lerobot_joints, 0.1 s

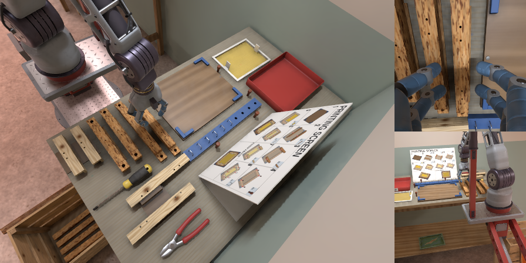R joints -17 20 125 0 35 -73, 705 129 906, 0 0 -100, 0 100 0, 47, tips 18 -34 147, 18 30 147, -18 30 147, -18 -30 147. Torso joints 380. Base. Camera 1036 -15 1505, -27 35 -90, 65 75 10
{"j1.pos": -17.2, "j2.pos": 20.4, "j3.pos": 124.8, "j4.pos": 0.2, "j5.pos": 35.0, "j6.pos": -72.9, "grip.pos": 37, "thumb_x.pos": 18.4, "thumb_y.pos": -33.6, "thumb_z.pos": 147.1, "index_x.pos": 18.4, "index_y.pos": 29.6, "index_z.pos": 147.1, "middle_x.pos": -18.4, "middle_y.pos": 29.6, "middle_z.pos": 147.1, "ring_x.pos": -18.4, "ring_y.pos": -29.6, "ring_z.pos": 147.1, "t1.pos": 380.0, "forward.pos": 0.0, "left.pos": 0.0, "turn_left.pos": 0.0}

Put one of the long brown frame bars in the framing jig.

{"j1.pos": -17.1, "j2.pos": 20.5, "j3.pos": 124.8, "j4.pos": 0.3, "j5.pos": 34.8, "j6.pos": -73.1, "grip.pos": 32, "thumb_x.pos": 18.4, "thumb_y.pos": -28.8, "thumb_z.pos": 146.1, "index_x.pos": 18.4, "index_y.pos": 26.3, "index_z.pos": 146.6, "middle_x.pos": -18.4, "middle_y.pos": 26.3, "middle_z.pos": 146.6, "ring_x.pos": -18.4, "ring_y.pos": -26.3, "ring_z.pos": 146.6, "t1.pos": 380.0, "forward.pos": -0.1, "left.pos": 0.0, "turn_left.pos": 0.0}
